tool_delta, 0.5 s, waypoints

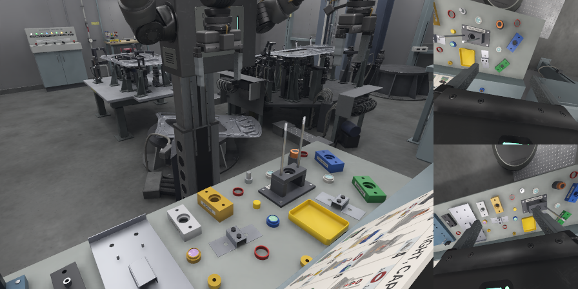R 5 158 716, 0 100 0, 83 0 56, 110. L 392 128 803, 0 100 0, 83 0 56, 110. Base. Camera 528, -1 45 89, 100 2 0

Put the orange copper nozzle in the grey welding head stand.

R499500500500500500500 L497499501500500500500 B500500537
